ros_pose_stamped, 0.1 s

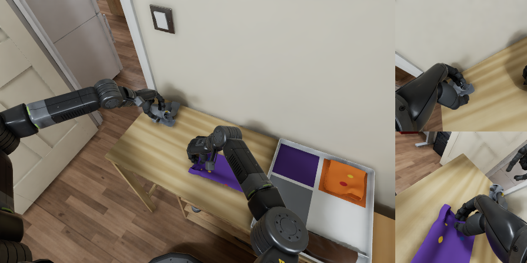R 522 98 856, 0 -2 -100, -9 100 -2, 6, tips 16 35 125, 24 56 126, 7 56 126, -10 40 66, -21 39 60. L 582 303 982, 7 -21 -97, -100 2 -8, 29, tips 15 -25 124, 23 -69 125, 7 -69 125, -10 -40 66, -21 -39 60. Base. Camera 182 -123 1613, 50 31 -81, 47 -88 -5
right_pose: {position: {x: 0.5221, y: 0.0979, z: 0.8563}, orientation: {x: 0.043, y: -0.999, z: 0.011, w: 0.003}}
right_gripper: {position: 0.0062}
right_thumb: {thumb_x: 0.0165, thumb_y: 0.0349, thumb_z: 0.1251}
right_index: {index_x: 0.0243, index_y: 0.0561, index_z: 0.1259}
right_middle: {middle_x: 0.0066, middle_y: 0.0561, middle_z: 0.1265}
right_ring: {ring_x: -0.0100, ring_y: 0.0401, ring_z: 0.0659}
right_little: {little_x: -0.0214, little_y: 0.0390, little_z: 0.0595}
left_pose: {position: {x: 0.5817, y: 0.3031, z: 0.9821}, orientation: {x: 0.694, y: -0.711, z: 0.102, w: 0.048}}
left_gripper: {position: 0.0292}
left_thumb: {thumb_x: 0.0150, thumb_y: -0.0248, thumb_z: 0.1244}
left_index: {index_x: 0.0234, index_y: -0.0691, index_z: 0.1254}
left_middle: {middle_x: 0.0065, middle_y: -0.0688, middle_z: 0.1252}
left_ring: {ring_x: -0.0097, ring_y: -0.0400, ring_z: 0.0656}
left_little: {little_x: -0.0212, little_y: -0.0391, little_z: 0.0595}
base: {forward: 0.0000, left: 0.0000, turn_left: 0.000}

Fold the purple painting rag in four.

right_pose: {position: {x: 0.5223, y: 0.0967, z: 0.8551}, orientation: {x: 0.043, y: -0.999, z: 0.012, w: 0.003}}
right_gripper: {position: 0.0000}
right_thumb: {thumb_x: 0.0154, thumb_y: 0.0415, thumb_z: 0.1241}
right_index: {index_x: 0.0233, index_y: 0.0491, index_z: 0.1259}
right_middle: {middle_x: 0.0066, middle_y: 0.0531, middle_z: 0.1255}
right_ring: {ring_x: -0.0103, ring_y: 0.0401, ring_z: 0.0654}
right_little: {little_x: -0.0209, little_y: 0.0394, little_z: 0.0593}
left_pose: {position: {x: 0.5817, y: 0.3030, z: 0.9823}, orientation: {x: 0.694, y: -0.711, z: 0.102, w: 0.048}}
left_gripper: {position: 0.0291}
left_thumb: {thumb_x: 0.0153, thumb_y: -0.0242, thumb_z: 0.1247}
left_index: {index_x: 0.0241, index_y: -0.0694, index_z: 0.1253}
left_middle: {middle_x: 0.0068, middle_y: -0.0692, middle_z: 0.1257}
left_ring: {ring_x: -0.0098, ring_y: -0.0402, ring_z: 0.0654}
left_little: {little_x: -0.0207, little_y: -0.0394, little_z: 0.0593}
